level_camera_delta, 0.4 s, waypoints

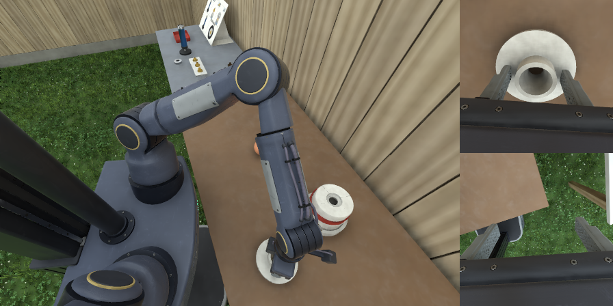R 128 426 -207, 0 100 0, 8 0 -100, 110. L 128 646 122, 0 100 1, -35 0 -94, 71. Base. Camera 681, -1 79 62, 100 2 0

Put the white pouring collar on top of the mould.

R500500500500500500500 L500501501500500500497 B501500500
